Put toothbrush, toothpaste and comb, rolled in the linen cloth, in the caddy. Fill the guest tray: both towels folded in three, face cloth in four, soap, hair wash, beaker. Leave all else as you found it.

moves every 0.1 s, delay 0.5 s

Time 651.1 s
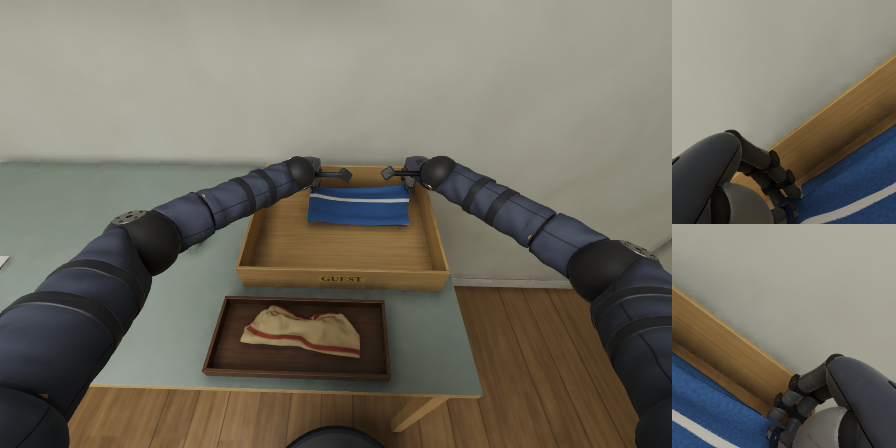C548 R550633411500597524502476597000t519544621i523559625m505552622r490543556l478542551e595583309 L484637414500597524499524403000t514456622i524443624m506442625r490457556l478458551e433579317 E500549

R500511508503500500500 L500508507503500500500
R500511508503500500500 L501508507503500500500
R500510509 L500509508503500500500
R500511509502500500500 L501509507
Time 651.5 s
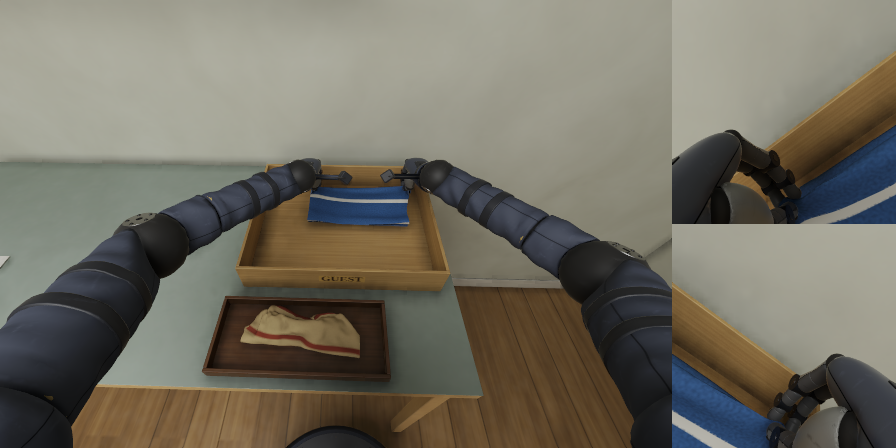C548 R550637414500596527502473596000t519545621i523559625m505552622r490543556l478542551e593584310 L485639416500596527499527404000t514456622i524443624m506442625r490457556l478458551e435581317 E500549

R500511509503500500500 L500509507502500500500
R501511508503500500500 L500509506503500500500
R501510508 L500508505503499500500
R500509507502501499500 L500507505502499500500
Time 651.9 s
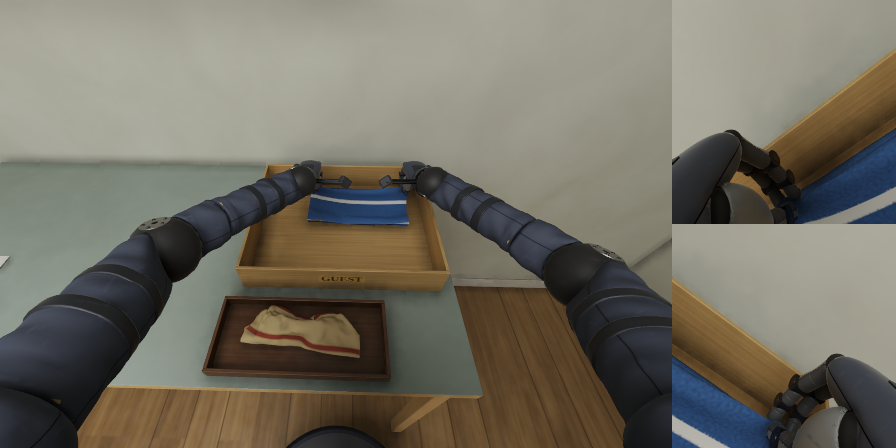C548 R550642418499595530502470595000t519545621i523559625m505552622r490543556l478542551e587587311 L485644420500595531499531405000t514456622i524443624m506442625r490457556l478458551e441583316 E500549

R500508506502501499500 L501507504502500500500
R499506504502500500500 L500505503
R500504503 L500503502501500500500
hold
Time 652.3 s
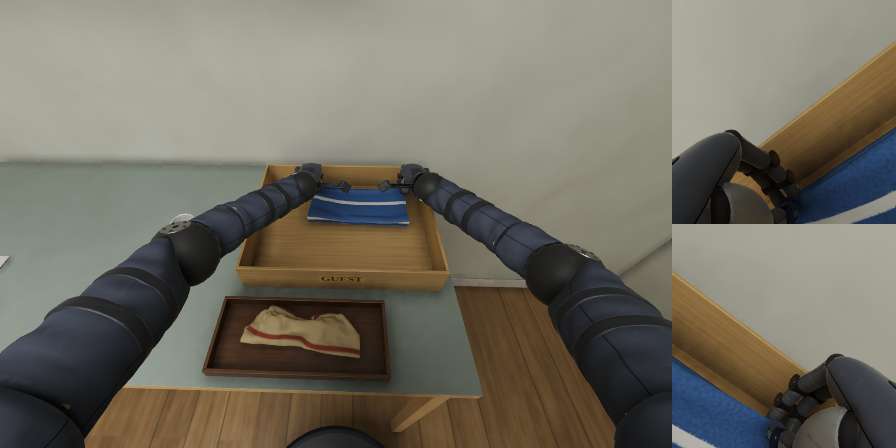C548 R550647422499594533501467594000t519545621i523559625m505552622r490543556l478542551e581589312 L484647423500594534499534406000t514456622i524443624m506442625r490457556l478458551e448584316 E500549

hold
hold
hold
R500500501t499516493 L499500501
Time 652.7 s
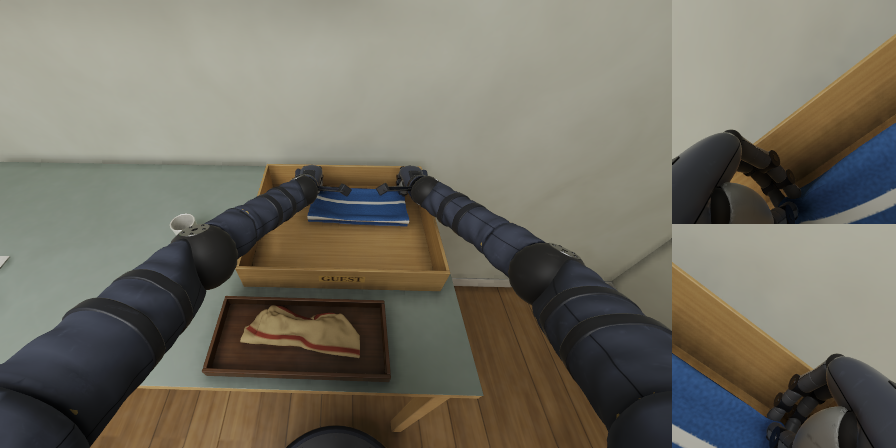C548 R550650424500593536502464593000t519545621i523559625m505552622r490543556l478542551e577590313 L485650424500593536499536407000t514456622i524443624m506442625r490457556l478458551e454585315 E500549

R500500502t498510496i499491497m501498499r500499502l500499501 Lt503488495i498506498m500508496r500501502l500501501
R500500502t497497501i500497499m501504501r500496504l501499502 L500500502t502501500i499500500m500502499r500501504l500501503
R500500502t496488503i500502500m501509503r500498508l501498507 Lt501511502i500496501m500497500r500503507l501502507
R500500502t495483503i499506500m501513503r500499507 L501500502t501516502i500492501m500493500r500502508
R500500502t496486502i499505500m501509502 L500501502i501495501m500495501e521496498
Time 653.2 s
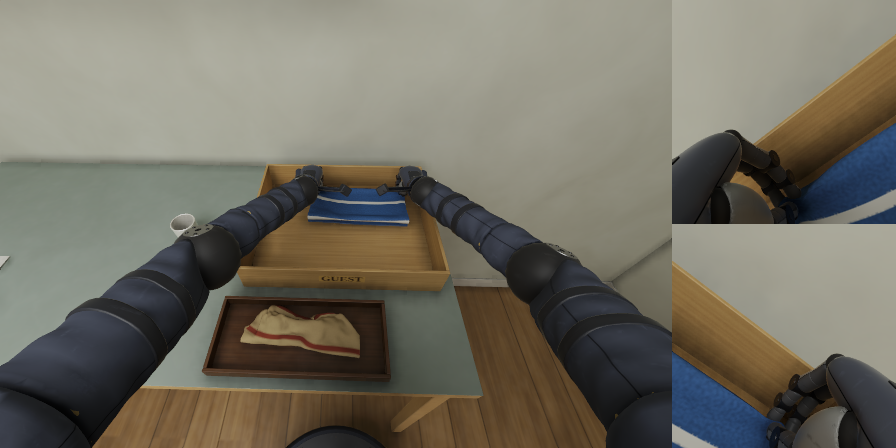C548 R550650424500593536502464593000t519545621i523559625m505552622r490543556l478542551e577590313 L485650424500593536499536407000t514456622i524443624m506442625r490457556l478458551e454585315 E500549

R499500502t499490500i500508500m500508500r500500502l500500502 L501502500t500515500i500492500m500492500r500500502l500500502e524496496
Rt500495500 L500499500t500506500i500495500m500495500r500500501l500500502e521497496
R500499501r500500501 Lt500502500e513498497
Ri500501500l500499501 L499498500
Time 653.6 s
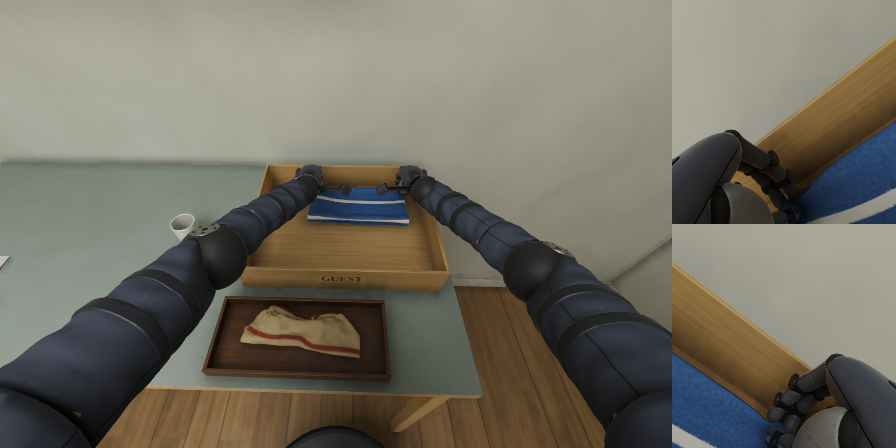C548 R550650425500593536502464593011t516535624i524561625m506561625r490540563l479540557e575589313 L484650425500593536499536407011t515465624i523439625m506439625r490460563l479461557e458584315 E500549

hold
hold
hold
hold
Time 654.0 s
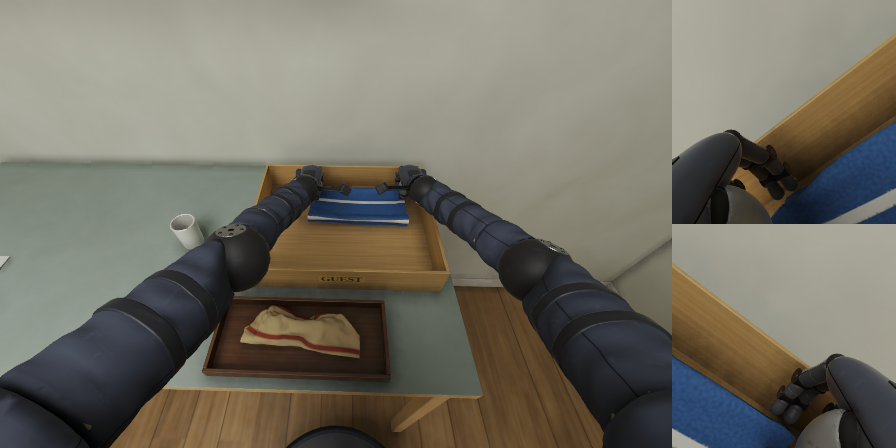C548 R550650426500593536502464593028t515525624i524568625m506569625r490540566l479540559e574589314 L485650425500593536499536407029t515476624i524432625m506432625r490460566l479461560e466583314 E500549

R500498500 L501498501e491500503
R500496500 L501496502e482500505
R500494500 L500492502e473498507
R500492499 L500491500e467496507
R500488498 L499488498
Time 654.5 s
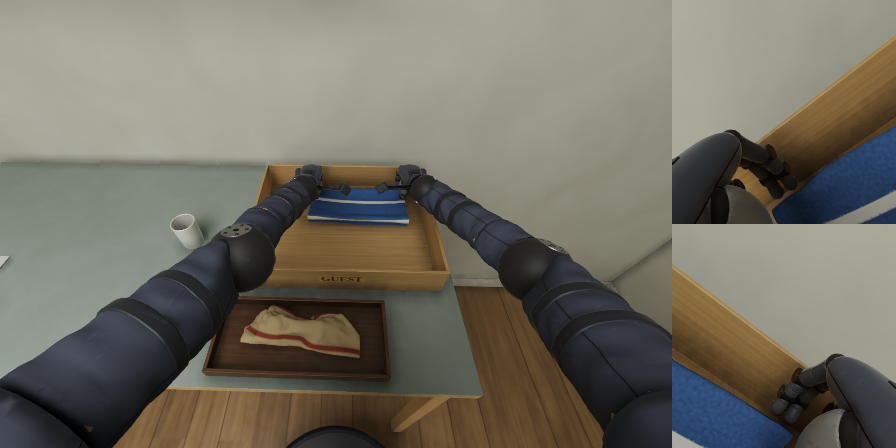C548 R550650426500593536502464593029t515525624i524569625m506569625r490540566l478539560e574589314 L484650425500593536499536407028t515475624i524432626m506431625r490460566l479461560e468583313 E500549

R500485498i500501500 L499486497t500501500i500499500m500499500
R500482498 L500482497
R500482497t500499500i500502500m500502500 L500482496t500502500i500498500m500498500
R501481494498500500500i500501500e516490499 L499481494498500500500t500501500m500499500
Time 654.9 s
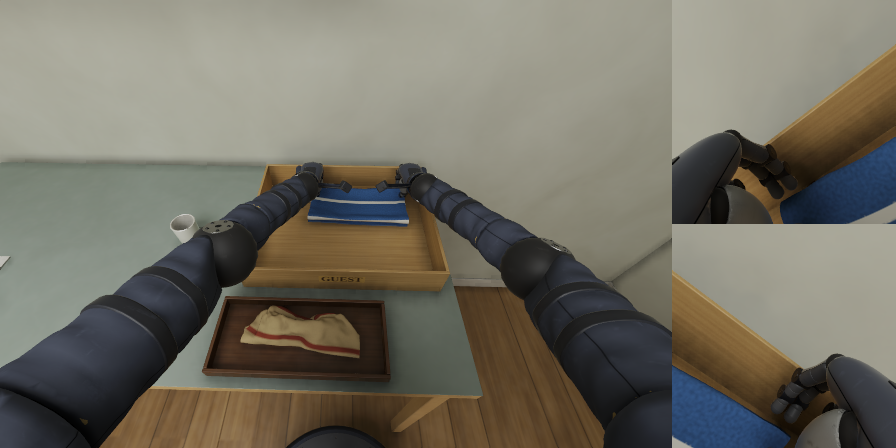C548 R550648426500593536502464593029t515525625i524569625m506569625r490540566l478539560e576588314 L485647426500593536499536407028t515475624i524432626m506431625r490460566l479461560e457582316 E500549

R501479490496500500500t500498500i500502500m500502500 L498479491496500500500t500502500i500498500m500498500
R501477484495500500500i500501500 L498478485495501500500
R501477479495500500500t500498500i500501500m500501500 L498477481495501500500t500502500
R502478478496500500500i500501500m500501500 L498478479495500500500i500499500
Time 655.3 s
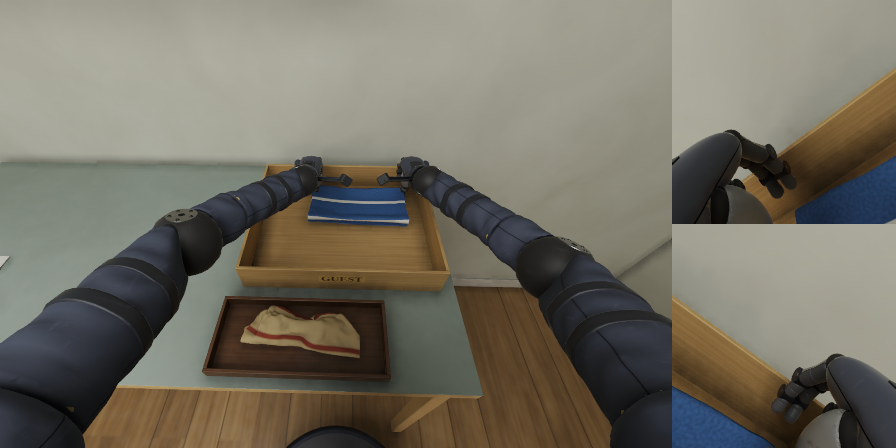C548 R550640425500593536502464593030t515525624i524570625m506569625r490540566l478539560e581586313 L485640425500593536499536407030t515476624i524431626m506430625r490460566l479461560e446579318 E500549

R501481480496500501500t500498500m500501500 L498480481496500500500m500499500
R501487485 L499486485497500500500e485490500
R501492490498499500500 L499491490498500500500e490491500
R500496495 L499496495
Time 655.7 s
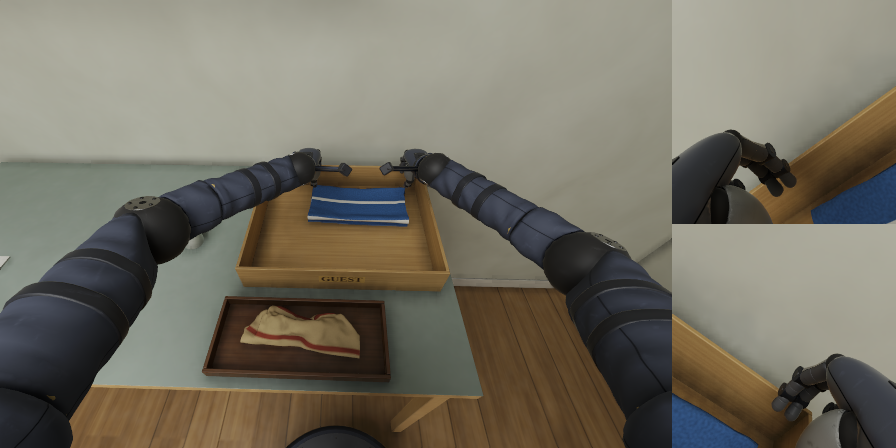C548 R551631419500595530502470595034t515523624i524571625m506571625r490540566l478539560e590582312 L484631418500595530499530405034t515478624i524429626m506428625r490460566l479461560e434573319 E500549

hold
hold
hold
hold
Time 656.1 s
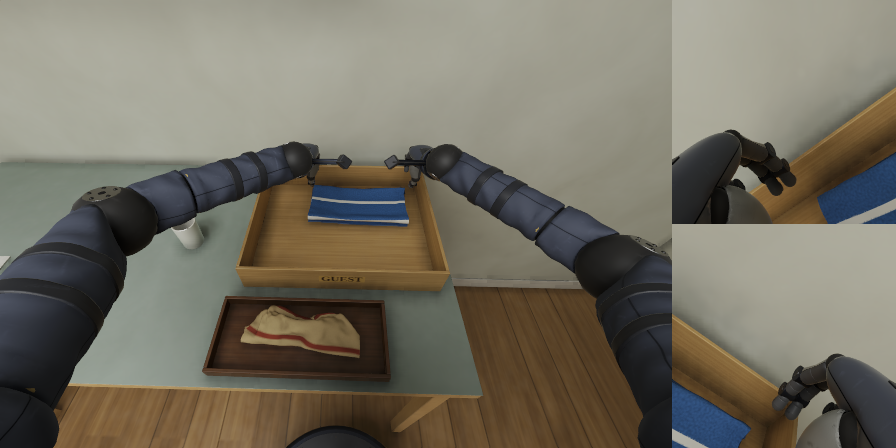C548 R551625412500596526502474596036t514521624i524572625m506572625r490540566l478539560e597580309 L484625412500596527499527404036t515478624i524428626m506428625r490460566l479461560e427569319 E500549

hold
R502499495499501500500 L498499495499499500500
R504498489i500501500m500501500 L494498490t500501500i500499500
R507497482498500500500 L489495483498498499500
R510495476497500500500t501499500m500501500e521493489 L485494476497496499500m500499500
R513493470496501501500 L482493470496495500500t500501500
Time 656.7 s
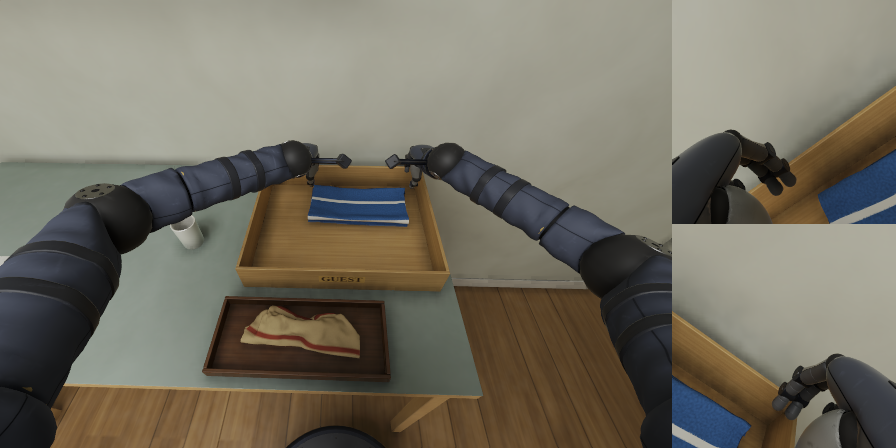C548 R551625411500597526501474597036t514521624i524572625m506572625r490540566l478539560e597580309 L483625411500597526499526403036t515478624i524428626m506428625r490460566l479461560e426569318 E500549

R515492465495501501500t500499500i500501500m500501500 L478493466495495500500t500501500i500499500m500499500e470492490
R515492464494501500500t500499500 L477493464494495499500m500499500e469491488
R515491464494501500500t500499500i500501500m500501500 L477493464494495499500t500502500i500499500m500499500e471493487
R515492464494501500500t500499500i500501500 L478494465494494500500e474494487
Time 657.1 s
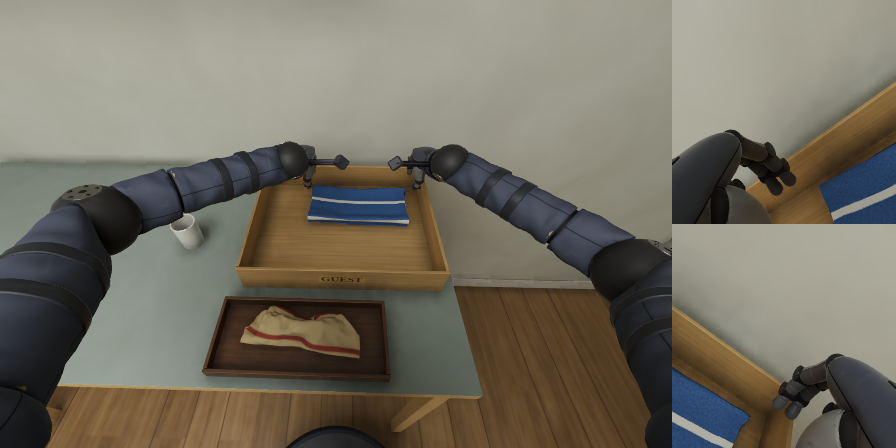C548 R554624405500597524502476597037t514521624i524573625m506573625r490540566l478539560e604579305 L480623406500597524502524403037t515479624i524427626m506427625r490460566l479461560e419568316 E500549

R516493464494501500500t500499500i500501500m500501500 L478494466494494500500i500499500m500499500e476494487
R516494463494501501500t500499500 L479493465494495500500e475493485
R516493463495501501500t500498500i500501500m500501500 L478492465494495499500t500501500i500499500m500499500
R515492463495501500500m500501500 L478492464495494499500i500499500m500499500
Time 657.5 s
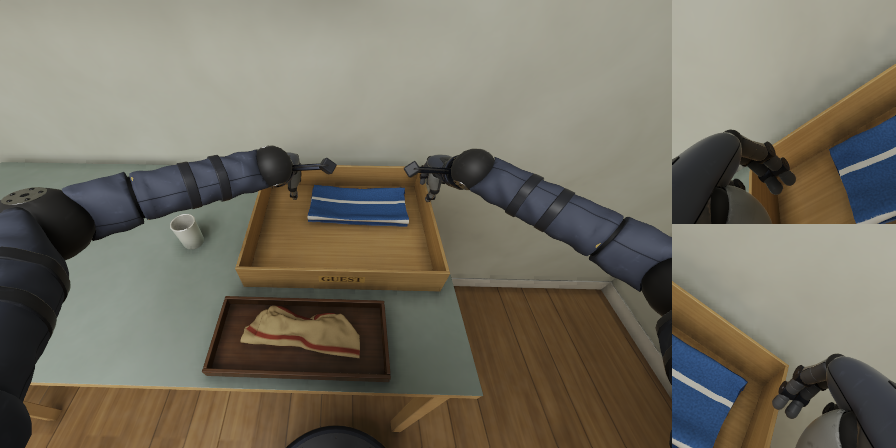C548 R560620391500599517504483598039t515520624i524574625m506574625r490540566l478539560e615575297 L471621391499598517509517402039t515480624i524426626m506426625r490460566l479461560e405565311 E500549

R514493464494501500500i500501500m500501500 L478493464495494500500i500499500m500499500
R512494469495501500500 L480493468495495500500
R511494474496501500500 L484494473495496500500
R509496481496501501500 L489496480496497500500e489494490
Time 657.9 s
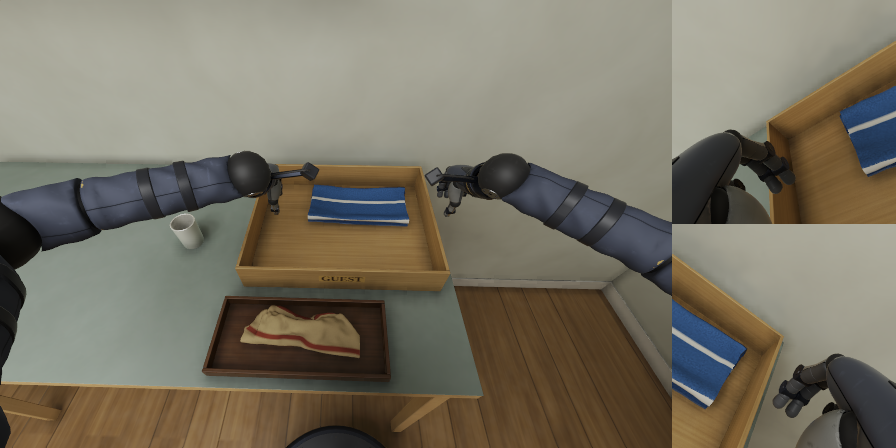C548 R566617377500599510505490599041t515519624i524575625m506575625r490540566l478539560e622572290 L463618377499599511517511402041t515481624i524425626m506425625r490460566l479461560e398563306 E500549

R506498487 L492498487e494494494
R503499493 L496500494498499500500
hold
hold
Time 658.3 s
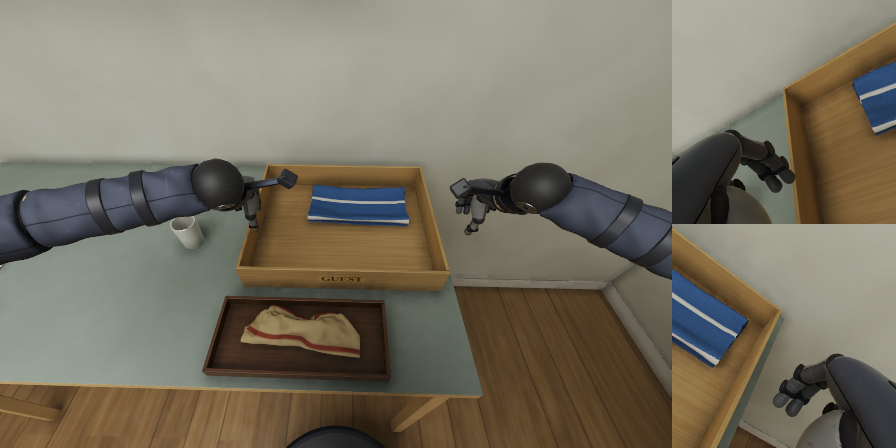C548 R573614360500600503507497600043t515518624i524576625m506576625r490540566l478539560e631567278 L454614361500600503526503403043t514482624i524424626m506424625r490460566l479461560e387561297 E500549

L500500500
hold
B500500498
B500500494
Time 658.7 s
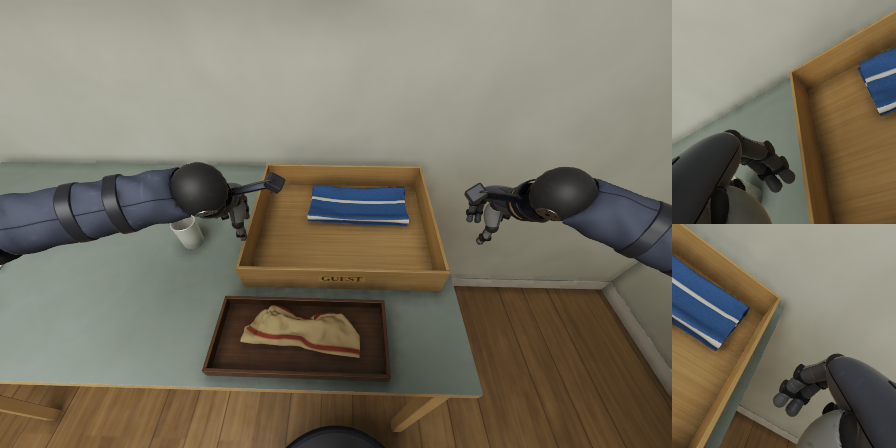C548 R576613355499600500508500600043t515518624i524576625m506576625r490540566l478539560e633565275 L451613355500600500528500404043t514482624i524424626m506424625r490460566l479461560e385559295 E500549

B500500490
B500500485
B500500481
B500500477
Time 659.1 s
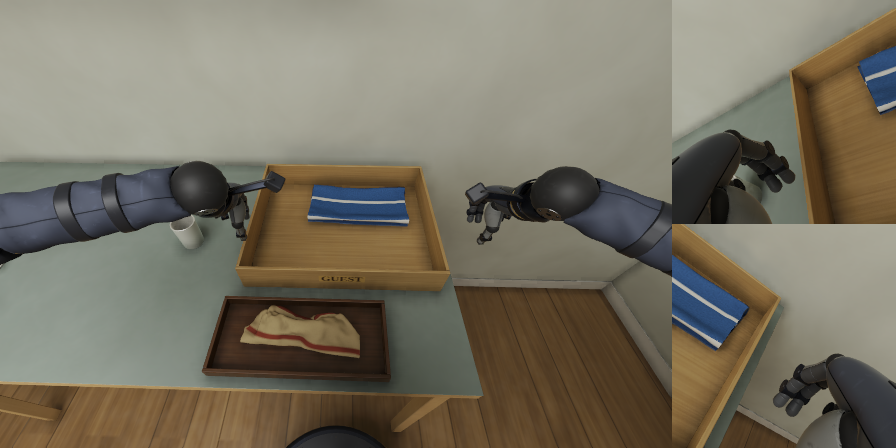C548 R576613355499600500508500600043t515518624i524576625m506576625r490540566l478539560e633565275 L451613355500600500528500404043t514482624i524424626m506424625r490460566l479461560e385559295 E500549

L501499500 B500500474
B500500470
B500500466
R501500499 B500500462
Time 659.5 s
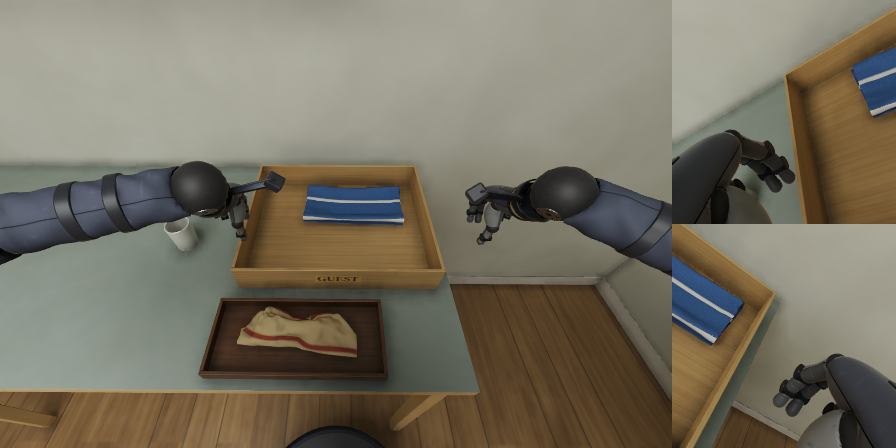C548 R576613355499600500508500600043t515518624i524576625m506576625r490540566l478539560e634565274 L451613355500600500528500404043t514482624i524424626m506424625r490460566l479461560e385559296 E500549

L501500500 B500500459
B500500455
B500500452
B500500448
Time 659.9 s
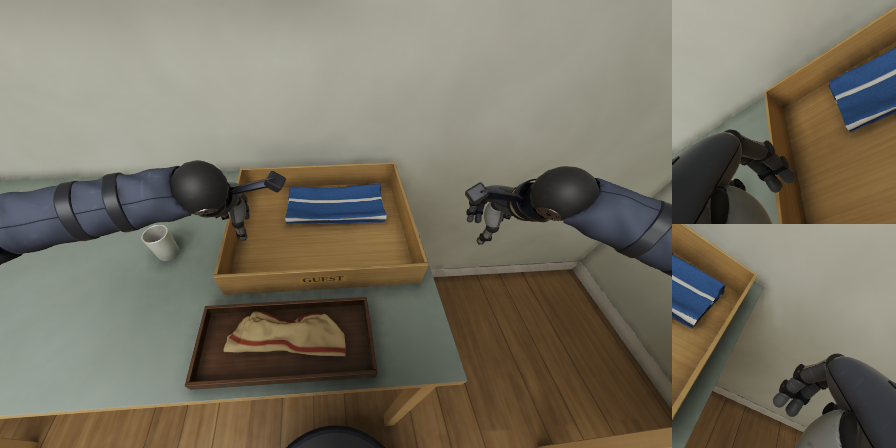C548 R576613355499600500508500600043t515518624i524576625m506576625r490540566l478539560e634565273 L451613355500600500528500404043t514482624i524424626m506424625r490460566l479461560e386559297 E500549

B500500445
L500500500500501500500 B500500442
B500500439
B500500435
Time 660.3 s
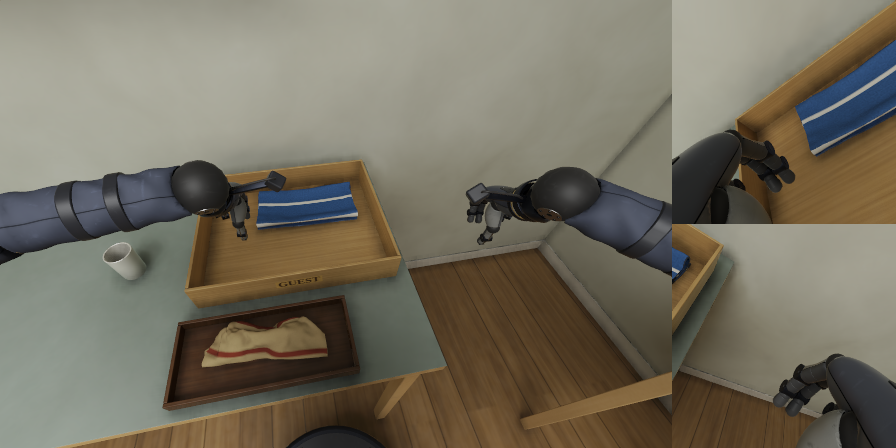C548 R576613355499600500508500600043t515518624i524576625m506576625r490540566l478539560e634565272 L451613356500600500528500404043t514482624i524424626m506424625r490460566l479461560e386559297 E500549

R501500500 B500500433
B500500431
B500500428
R500499499 B500500425
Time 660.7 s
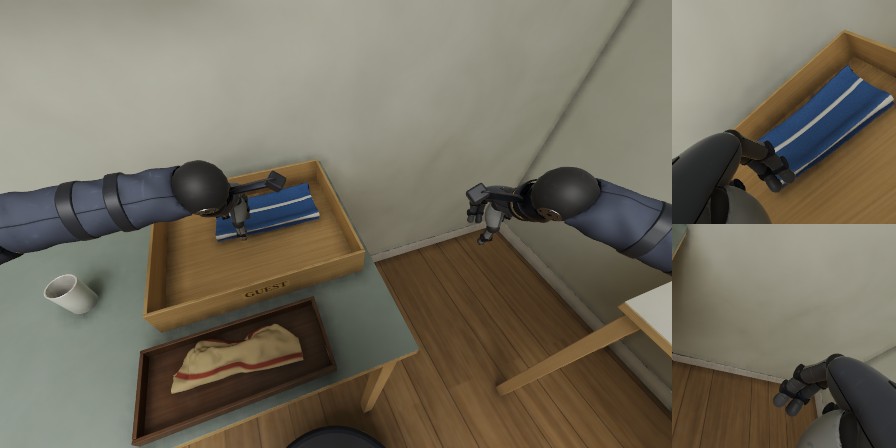C548 R576613355499600500508500600043t515518624i524576625m506576625r490540566l478539560e634565271 L451613356500600500527500404043t514482624i524424626m506424625r490460566l479461560e386559298 E500549

L501500499 B500500423
B500500422
B500500420
L500499500 B500500418
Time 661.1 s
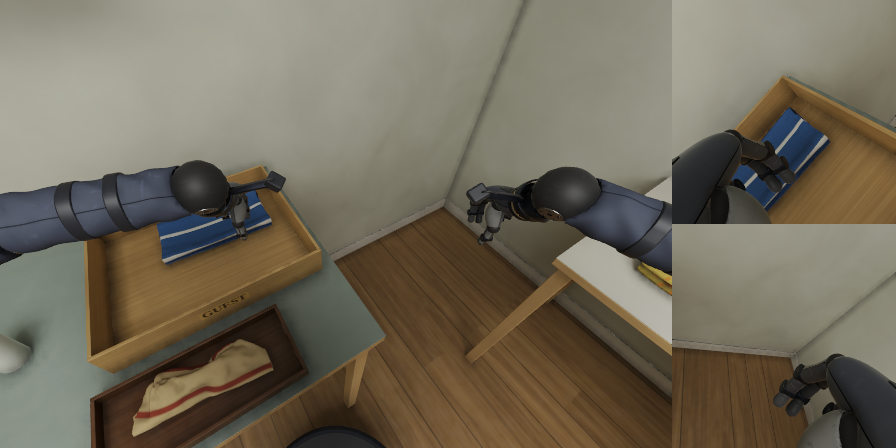C548 R576613355499600500508500600043t515518624i524576625m506576625r490540566l478539560e635565271 L451613356500600500527500404043t514482624i524424626m506424625r490460566l479461560e387559298 E500549

B500500416
B500500415
B500500414
B500500414
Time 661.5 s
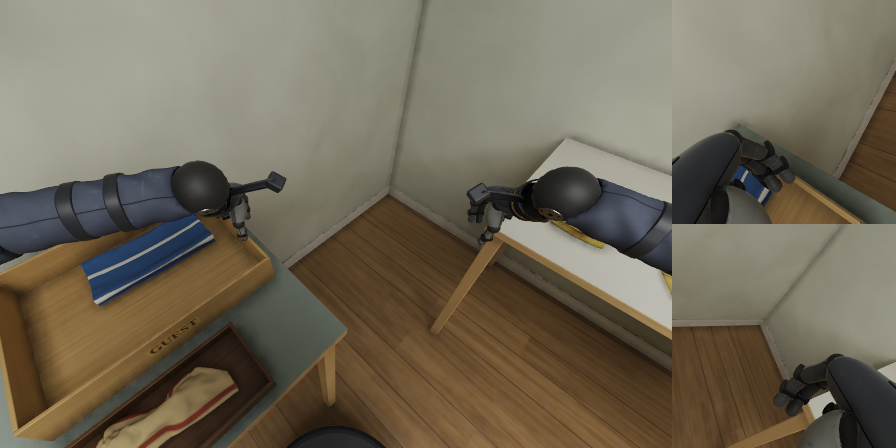C548 R576613355499600500508500600043t515518624i524576625m506576625r490540566l478539560e633565274 L451613355500600500527500404043t514482624i524424626m506424625r490460566l479461560e385559295 E500549

R500500499 B500500413
B500500412
B500500411
B500500411
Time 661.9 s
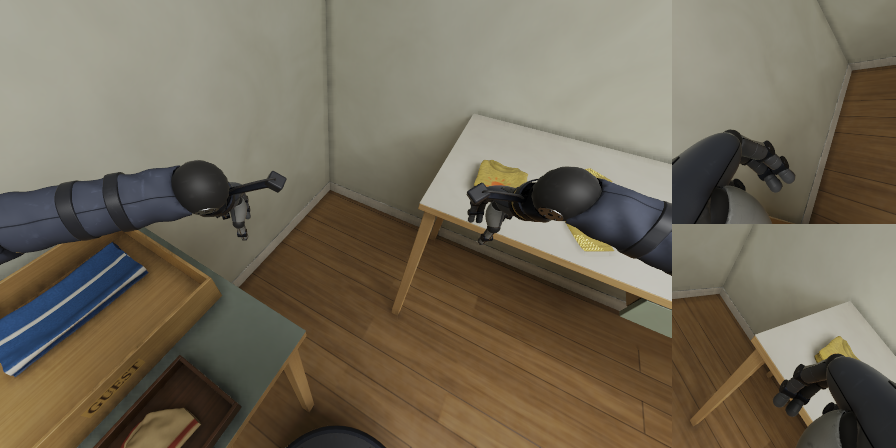C548 R576613355499600500508500600043t515518624i524576625m506576625r490540566l478539560e635565270 L451613356500600500527500404043t514482624i524424626m506424625r490460566l479461560e387559299 E500549

B500500412
B500500412
B500500413
B500500413
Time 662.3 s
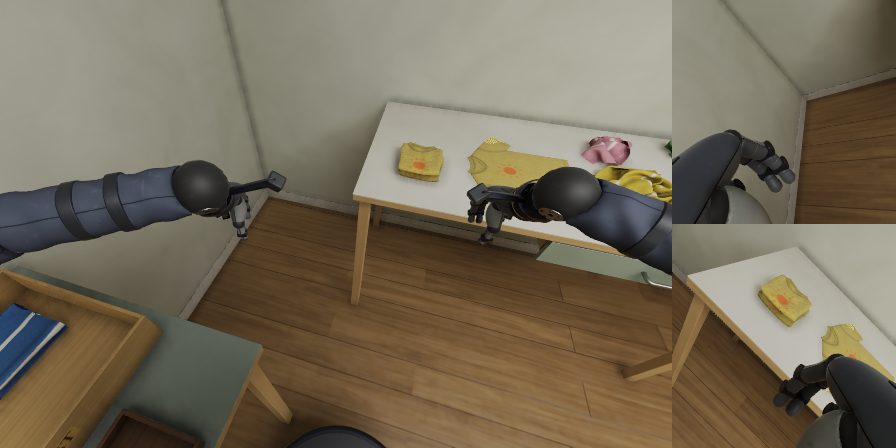C548 R576613355499600500508500600043t515518624i524576625m506576625r490540566l478539560e635565270 L451613356500600500527500404043t514482624i524424626m506424625r490460566l479461560e387559299 E500549

B500500414
B500500415
B500500416
B500500418
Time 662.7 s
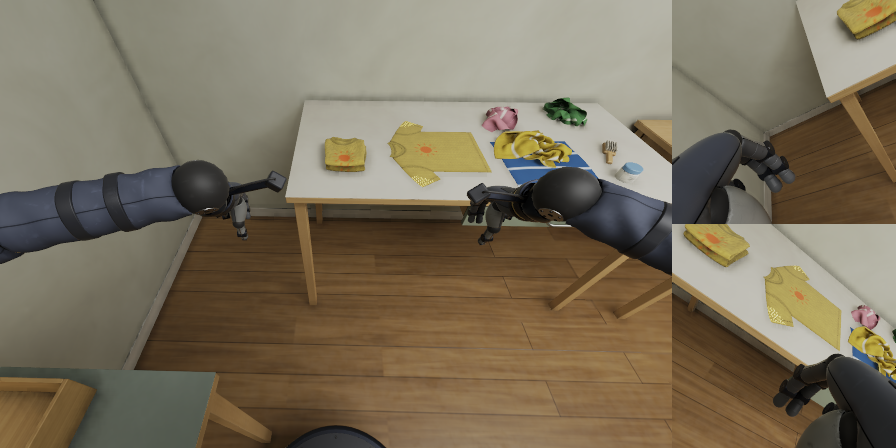C548 R576613355499600500508500600043t515518624i524576625m506576625r490540566l478539560e635565270 L451613356500600500527500404043t514482624i524424626m506424625r490460566l479461560e387559299 E500549

B500500419
B500500421
B500500423
B500500426
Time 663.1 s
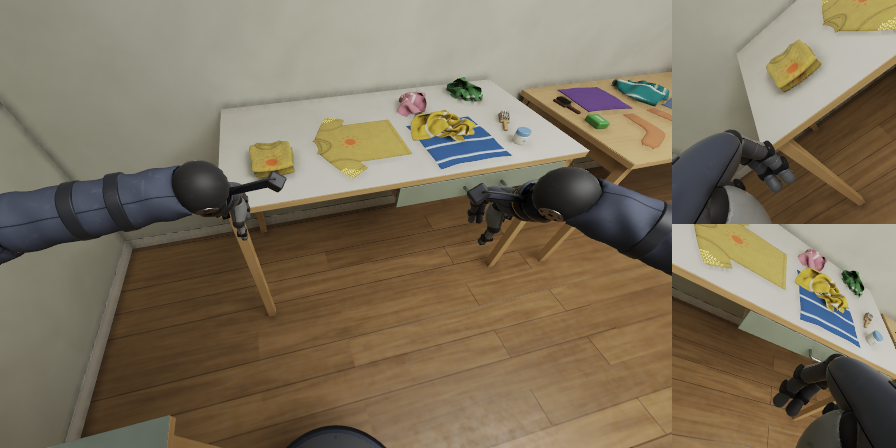C548 R576613355499600500508500600043t515518624i524576625m506576625r490540566l478539560e633565274 L451613356500600500527500404043t514482624i524424626m506424625r490460566l479461560e385559295 E500549

B500500428
B500500430
B500500433
B500500436
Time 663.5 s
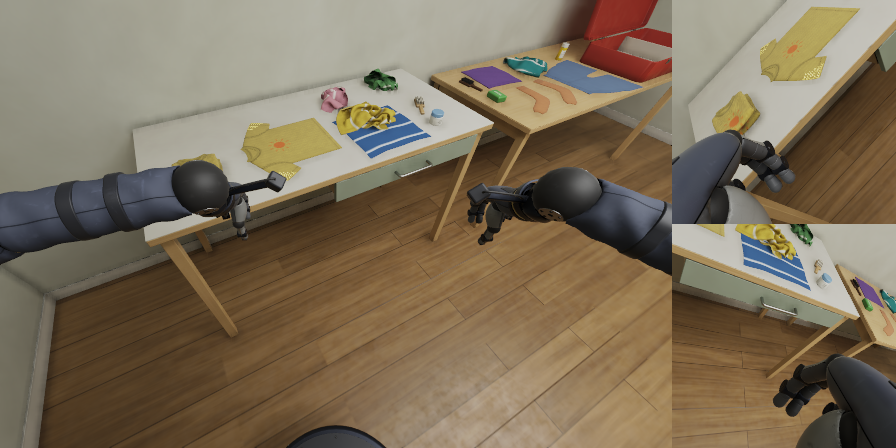C548 R576613355499600500508500600043t515518624i524576625m506576625r490540566l478539560e635565271 L451613356500600500527500404043t514482624i524424626m506424625r490460566l479461560e387559298 E500549

B500500439
R499500500 B500500442
B500500445
L499500499 B500500448
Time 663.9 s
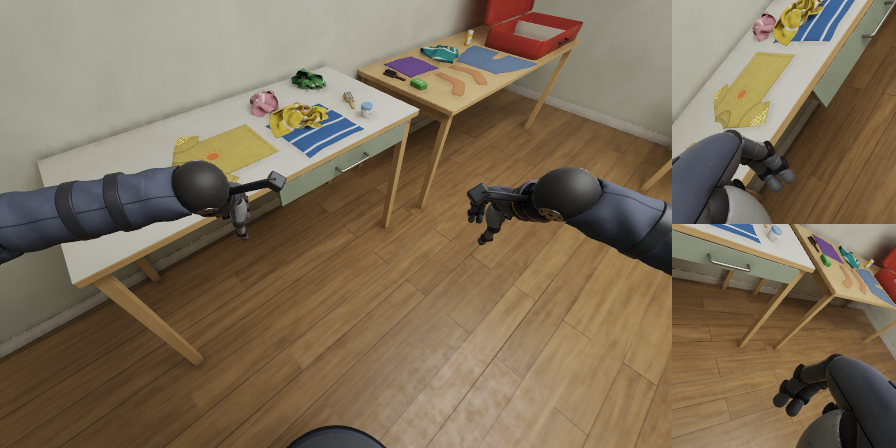C548 R576613355499600500508500600043t515518624i524576625m506576625r490540566l478539560e633565274 L451613356500600500527500404043t514482624i524424626m506424625r490460566l479461560e385559295 E500549

B500500451
B500500455
B500500459
B500500463
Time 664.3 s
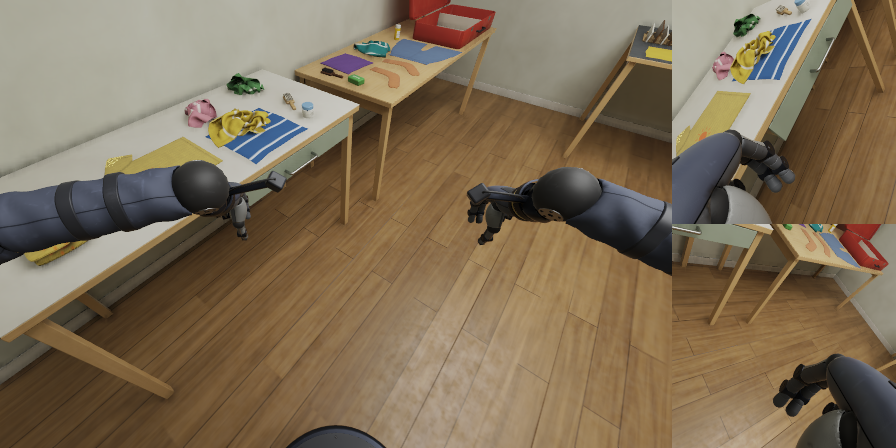C548 R576613355499600500508500600043t515518624i524576625m506576625r490540566l478539560e634565272 L451613356500600500527500404043t514482624i524424626m506424625r490460566l479461560e386559298 E500549

L499500500 B500500466
R499499501 B500500470
B500500474
B500500478
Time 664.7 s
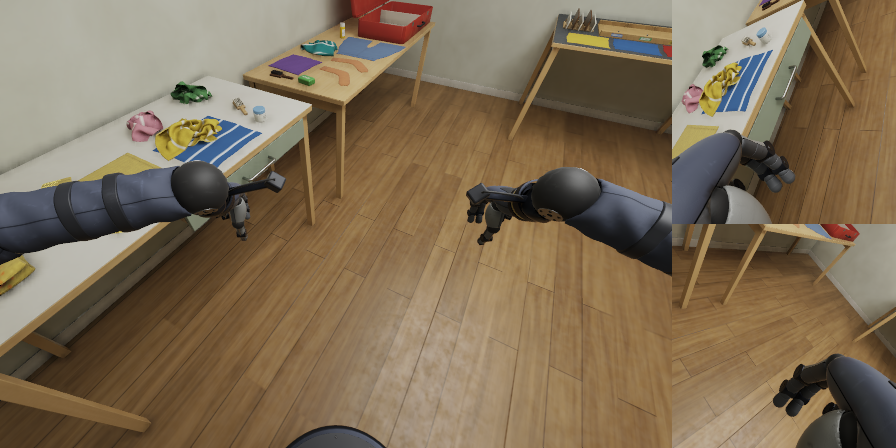C548 R576613355499600500508500600043t515518624i524576625m506576625r490540566l478539560e634565273 L451613355500600500527500404043t514482624i524424626m506424625r490460566l479461560e386559297 E500549

B500500482
R499500500 L499500500 B500500486
B500500490
B500500494
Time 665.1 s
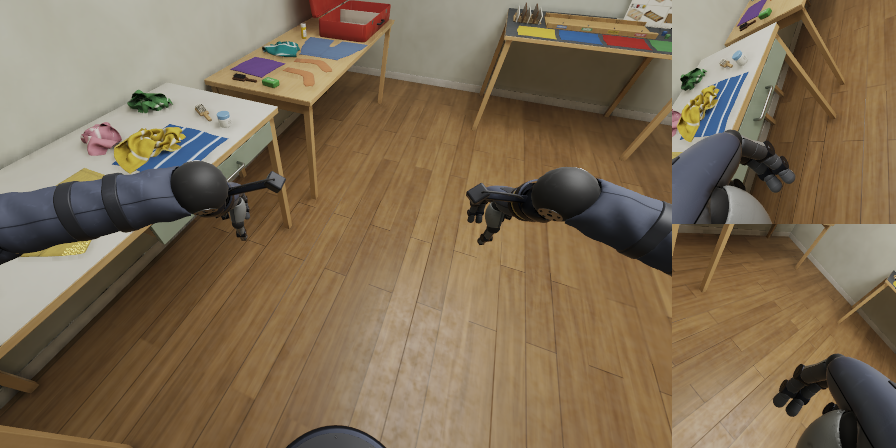C548 R576613355499600500508500600043t515518624i524576625m506576625r490540566l478539560e633565274 L451613355500600500527500404043t514482624i524424626m506424625r490460566l479461560e385559296 E500549

hold
B503500500
B508500502
L500500501500499500500 B513500504
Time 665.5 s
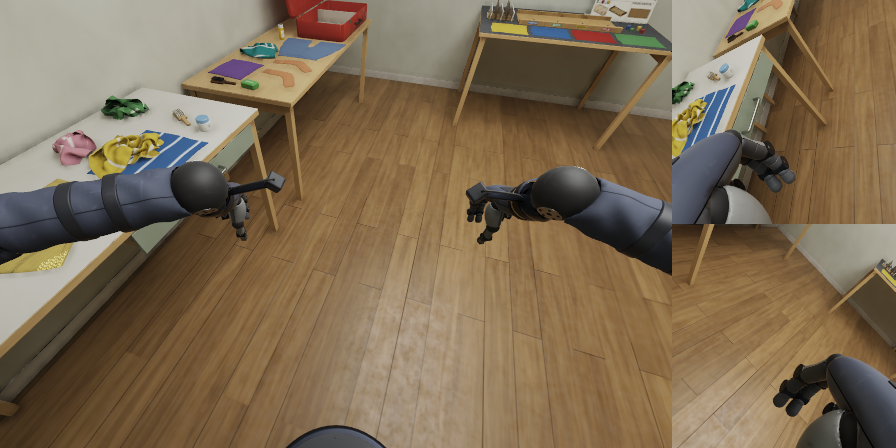C548 R575613355499600500508500600043t515518624i524576625m506576625r490540566l478539560e633565275 L451613356500600500527500404043t514482624i524424626m506424625r490460566l479461560e385559295 E500549

L500501502 B517500505
L500501502500500500500 B522500506
B526500507
B531500508
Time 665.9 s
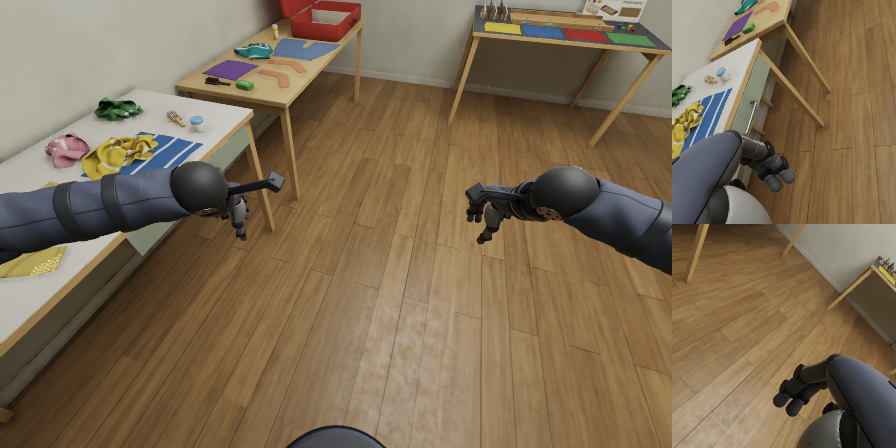C548 R575613356499600500508500600043t515518624i524576625m506576625r490540566l478539560e633565276 L451613356500600500527500404043t514482624i524424626m506424625r490460566l479461560e384559296 E500549

B535500509
B540500510
L500501501 B544500511
B548501512
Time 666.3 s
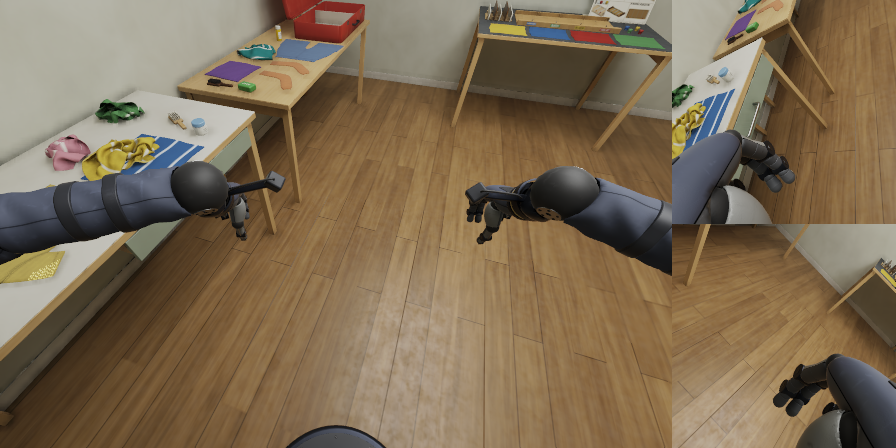C548 R575613356499600500508500600043t515518624i524576625m506576625r490540566l478539560e633565277 L451613356500600500528500404043t514482624i524424626m506424625r490460566l479461560e384559296 E500549

B551501513
B554501512
B557501512
B561501514
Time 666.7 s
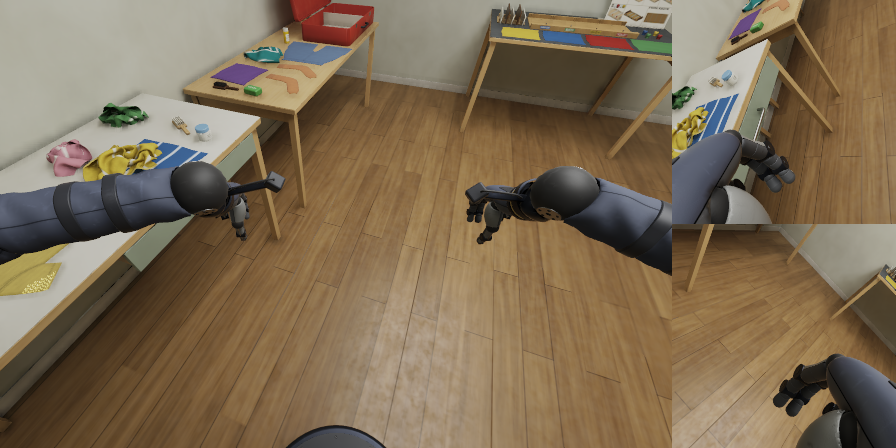C548 R575613356499600500508500600043t515518624i524576625m506576625r490540566l478539560e633565278 L451613356500600500528500404043t514482624i524424626m506424625r490460566l479461560e384559297 E500549

B564501514
B566501515
B568501516
B570501516
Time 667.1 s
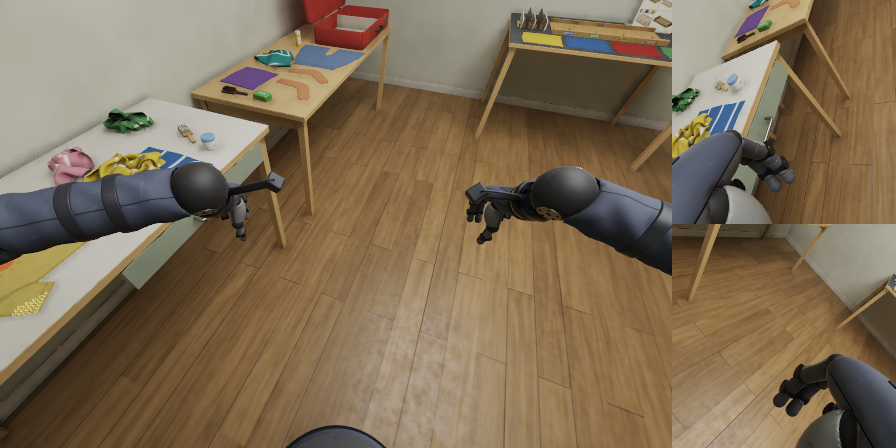C548 R576613356499600500508500600043t515518624i524576625m506576625r490540566l478539560e633565279 L451613355500600500528500404043t514482624i524424626m506424625r490460566l479461560e384559298 E500549

B572501516
B573501517
B574501518
B575501518
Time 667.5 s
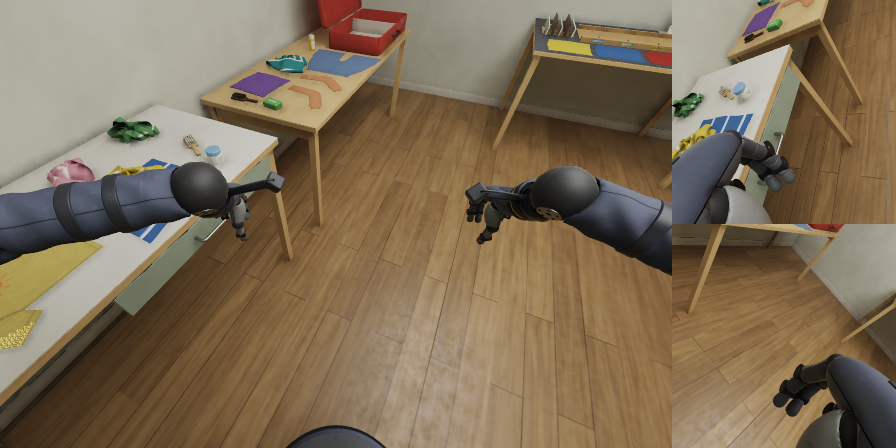C548 R575613355499600500508500600043t515518624i524576625m506576625r490540566l478539560e633565275 L451613355500600500528500404043t514482624i524424626m506424625r490460566l479461560e384559295 E500549

B575501518
B575501518
B575501518
B575501518
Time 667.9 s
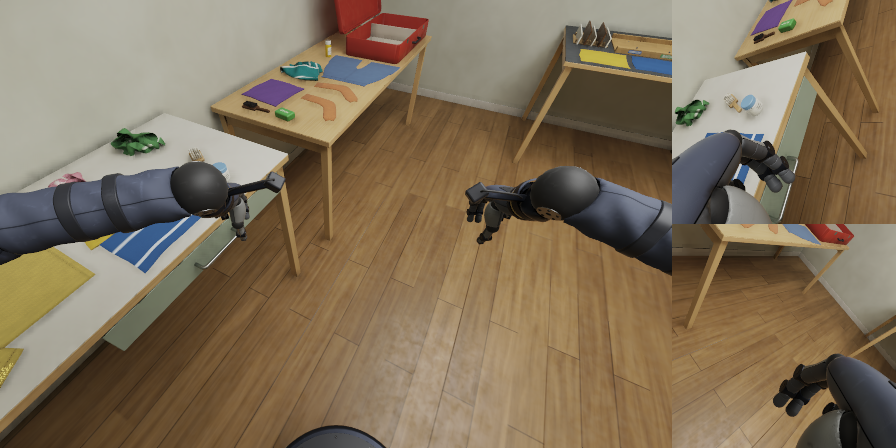C548 R575613355499600500508500600043t515518624i524576625m506576625r490540566l478539560e632565280 L451613355500600500528500404043t514482624i524424626m506424625r490460566l479461560e384559298 E500549

B574501518
B573501517
B572501517
B570501517
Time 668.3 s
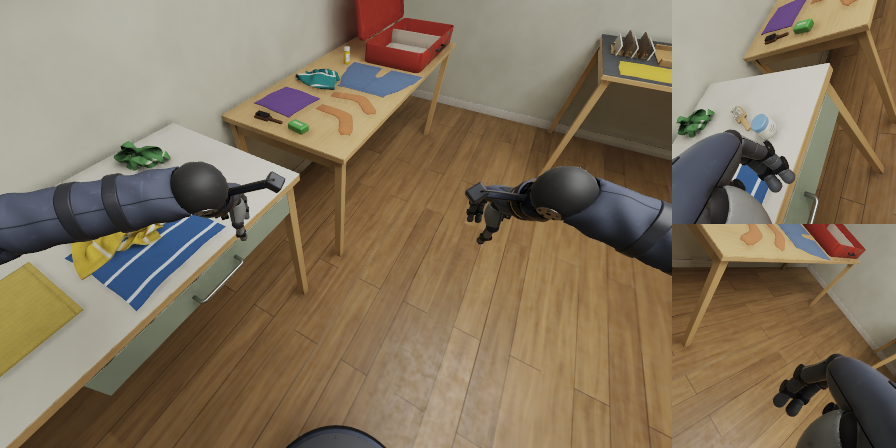C548 R575613355499600500508500600043t515518624i524576625m506576625r490540566l478539560e632565280 L451613355500600500528500404043t514482624i524424626m506424625r490460566l479461560e384559298 E500549

B568501516
B565501515
B563501515
B560501514
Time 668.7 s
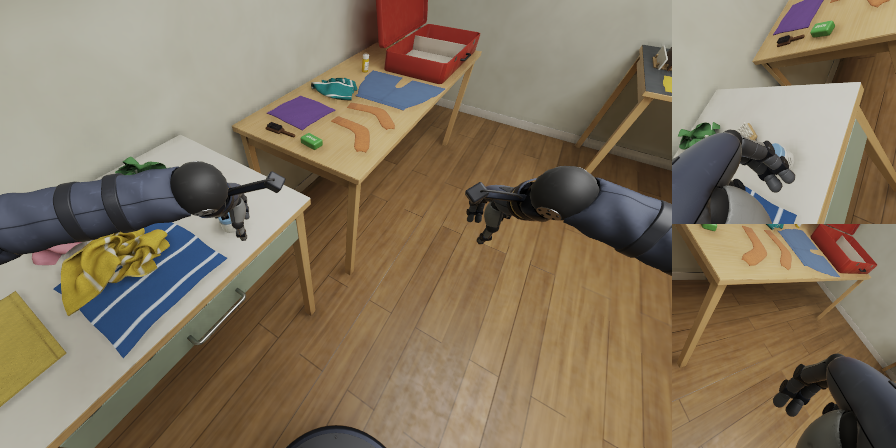C548 R575613355499600500508500600043t515518624i524576625m506576625r490540566l478539560e632565280 L451613355500600500528500404043t514482624i524424626m506424625r490460566l479461560e384559298 E500549

B557501513
B554501512
B551501511
B547501510
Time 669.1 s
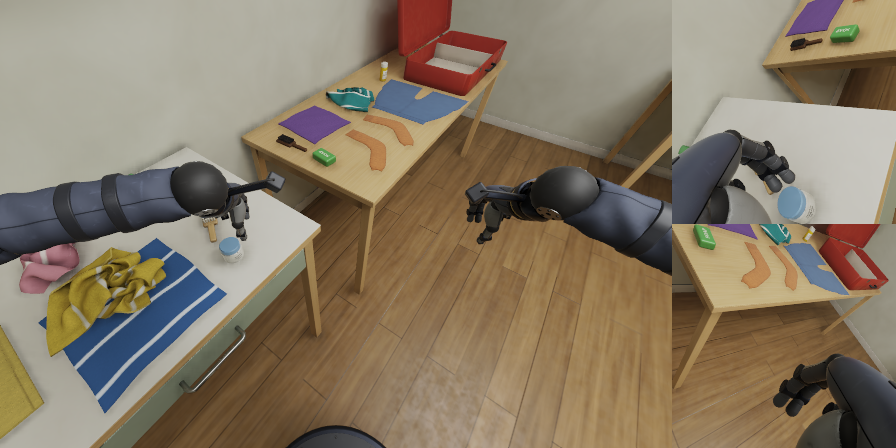C548 R575613355499600500508500600043t515518624i524576625m506576625r490540566l478539560e633565279 L451613355500600500528500404043t514482624i524424626m506424625r490460566l479461560e384559297 E500549

B543501510
B538501508
B534501507
B530500506
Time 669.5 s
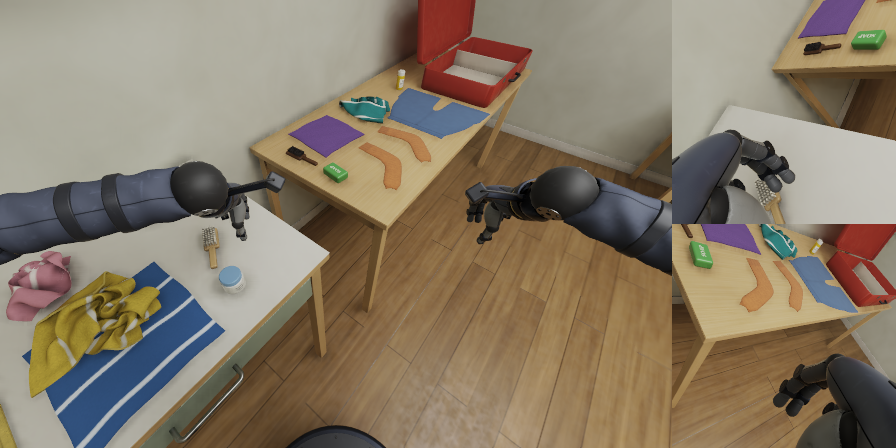C548 R575613355499600500508500600043t515518624i524576625m506576625r490540566l478539560e633565278 L451613355500600500528500404043t514482624i524424626m506424625r490460566l479461560e384559297 E500549

B526500505
B521500504
B516500504
B512500503
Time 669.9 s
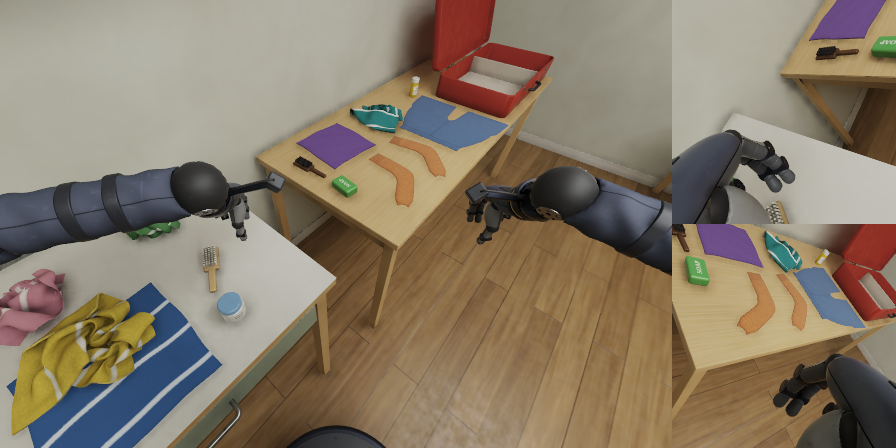C548 R576613355499600500508500600043t515518624i524576625m506576625r490540566l478539560e633565277 L451613355500600500528500404043t514482624i524424626m506424625r490460566l479461560e384559296 E500549

B507500503
B502500503
B500500507
B500500515
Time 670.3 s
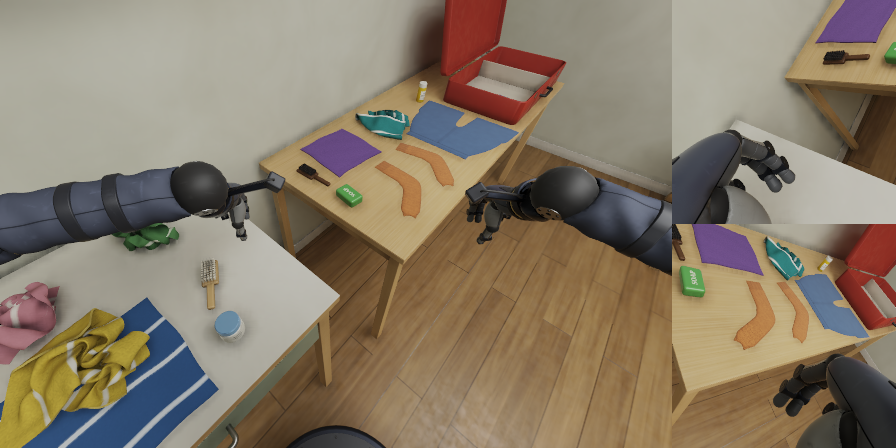C548 R575613355499600500508500600043t515518624i524576625m506576625r490540566l478539560e633565275 L451613355500600500528500404043t514482624i524424626m506424625r490460566l479461560e384559295 E500549

B500500525
R498500501 L498501501 B500500534
B500500543
R498500500 L498500499 B500500551
